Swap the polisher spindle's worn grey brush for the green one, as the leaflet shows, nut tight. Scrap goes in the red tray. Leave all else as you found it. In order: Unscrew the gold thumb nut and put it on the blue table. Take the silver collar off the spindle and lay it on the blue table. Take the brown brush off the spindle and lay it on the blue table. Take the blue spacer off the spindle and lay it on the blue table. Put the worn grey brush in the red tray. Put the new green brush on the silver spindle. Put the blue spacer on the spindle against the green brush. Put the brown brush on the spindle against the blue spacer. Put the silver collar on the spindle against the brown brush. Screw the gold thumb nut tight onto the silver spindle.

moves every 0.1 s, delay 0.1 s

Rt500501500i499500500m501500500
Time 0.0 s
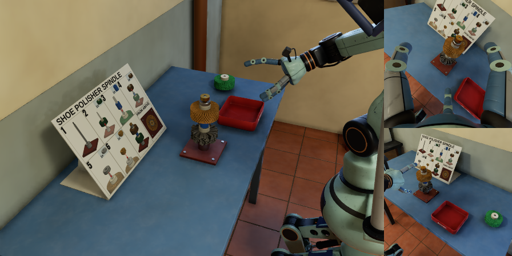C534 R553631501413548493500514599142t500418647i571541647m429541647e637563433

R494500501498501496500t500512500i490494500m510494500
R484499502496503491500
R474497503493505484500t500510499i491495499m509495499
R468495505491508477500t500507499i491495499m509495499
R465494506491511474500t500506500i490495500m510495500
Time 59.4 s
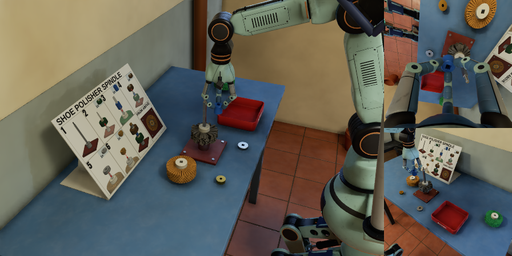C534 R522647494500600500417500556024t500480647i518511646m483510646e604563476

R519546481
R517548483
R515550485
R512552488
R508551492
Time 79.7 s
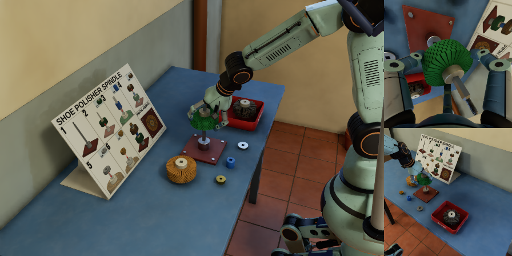C534 R511667506463588530432452556094t500445646i548526647m452526647e604563475

R500528501
R500523501
R500517501
R500513501
R500511501
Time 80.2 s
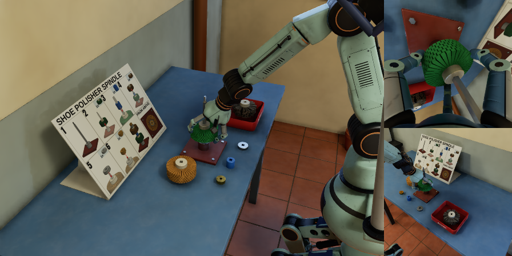C534 R511679506463588530432452556094t500445646i548526647m452526647e598566477

hold
R500501501
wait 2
R500500501t500509500i489494500m510494500
Rt500501500i500500501m500500501
Rt500498500i502501500m498501500
Rt500496500i503502500m497502500
Rt500490500i508505500m492505500
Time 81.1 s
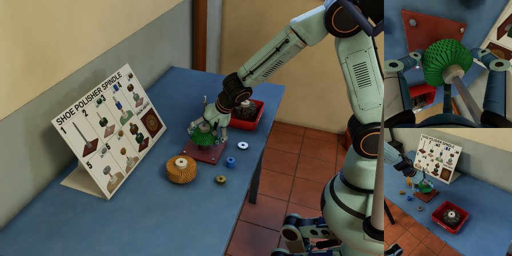C534 R511680506463588530432452556099t500442647i551527647m450527647e597566477

Rt500490500i508506500m492506500
Rt500494500i505505500
Rt500499500i501503499m498502499
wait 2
R502497498
R507491495
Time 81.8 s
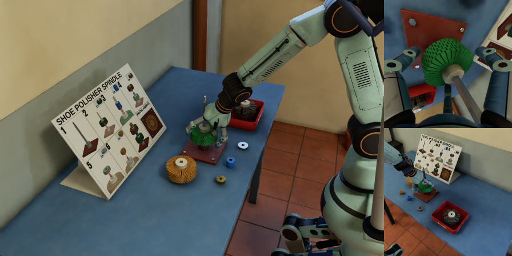C534 R511680506463588530432452556117t500434647i557533646m442533647e597566477

R511486492
R512482489
R515483486497499497500
R521489480494498491500
R523498476491497487500t500513500i489494500m511494500
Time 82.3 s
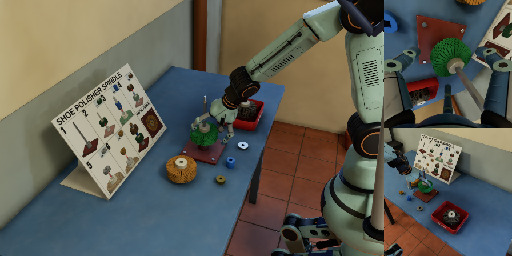C534 R516673501464589529431454556117t500434647i557533646m442533647e606562475

R523507474488496484500
R523515474487496482500t500510500i489494500m511494500
R522522475487496482500t500504500i489493500m511494500
R517524481488496485500t500502500i489493500m511494500
R511522488491497490500t500504500i490494500m510494500
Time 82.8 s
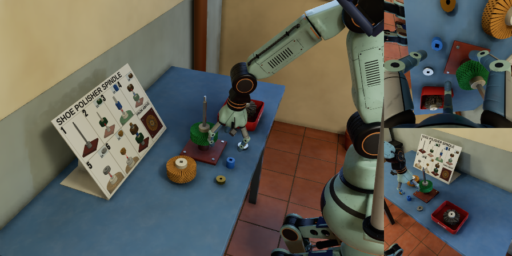C534 R531679486492599506418490557085t500447647i542525646m458524647e602564475

R505516494495499494500t500507500i490494500m510494500
Rt500511500i490494500m510494500
R500502500t500512500i496498500m504497500
Rt500512500i496498500m504497500
Rt500502500i498499500m502499500
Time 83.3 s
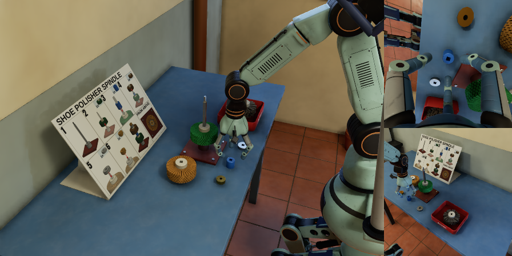C534 R533685484500600500417500556056t500460647i530517646m470517647e598565476

Rt500504499i491495498m509495498
Rt500505500i498499500m502499500
Rt500508498i494497498m506497498
Rt500503500i502501501m498502501
R500506499
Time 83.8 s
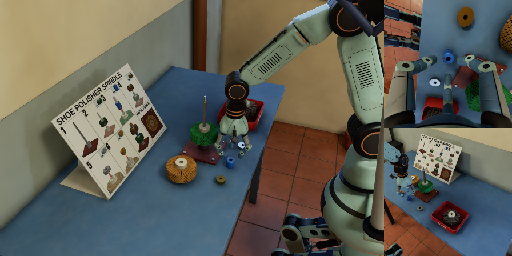C534 R533685484500600500417500556041t500469646i524514645m476514645e598565476

R500513499m497502501
R499515500
R498514500
R499512500
R501510500
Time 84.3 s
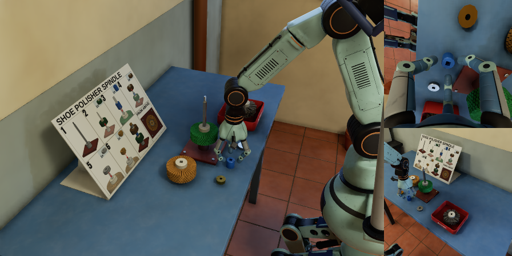C534 R532691484500600500417500556046t500469646i526515647m473516647e594568477

R501506500
hold
R500500500
Rt500505500i496498500m504497500
hold
Rt500505500i496497500m504497500
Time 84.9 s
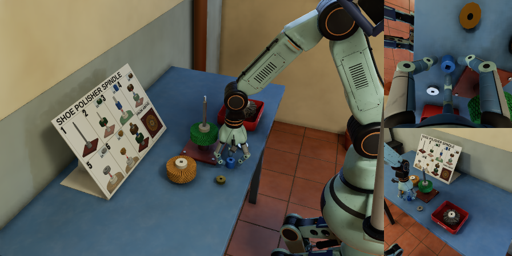C534 R533694484500600500417500556041t500471646i525514647m475514647e593568477

Rt500505500i496497500m504498500
Rt500505500i496497500m504498500
Rt500505500i496498500m504498500
Rt500505500i496498500m504498500
Rt500502500i495498500m504498500
